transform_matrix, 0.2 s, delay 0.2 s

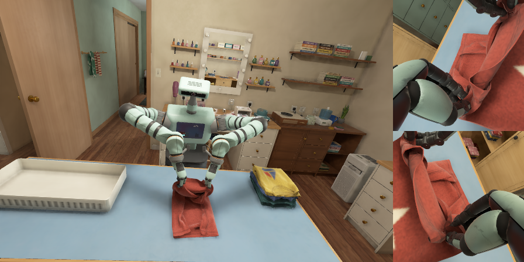R 558 -68 943, -22 -10 -97, 89 40 -24, 0, tips 13 36 103, 16 49 105, 3 48 105. L 561 75 943, -22 10 -97, -89 40 24, 0, tips 14 -36 102, 17 -49 104, 3 -49 104. Base. Camera 1221 -111 1514, -90 13 -41, 9 99 11
right matrix: -0.410 0.886 -0.217 0.558 0.912 0.398 -0.095 -0.068 0.002 -0.237 -0.971 0.943; gripper: 0.000; thumb: 0.013 0.036 0.103; index: 0.016 0.049 0.105; middle: 0.003 0.048 0.105
left matrix: -0.410 -0.886 -0.217 0.561 -0.912 0.398 0.096 0.075 0.001 0.237 -0.971 0.943; gripper: 0.000; thumb: 0.014 -0.036 0.102; index: 0.017 -0.049 0.104; middle: 0.003 -0.049 0.104
base: 0.000 0.000 0.000

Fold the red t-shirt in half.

right matrix: -0.402 0.883 -0.243 0.575 0.916 0.389 -0.101 -0.066 0.006 -0.263 -0.965 0.936; thumb: 0.015 0.051 0.096; index: 0.016 0.036 0.099; middle: 0.004 0.043 0.102
left matrix: -0.394 -0.887 -0.240 0.577 -0.919 0.380 0.104 0.077 -0.001 0.262 -0.965 0.935; thumb: 0.015 -0.049 0.096; index: 0.017 -0.037 0.099; middle: 0.004 -0.045 0.102
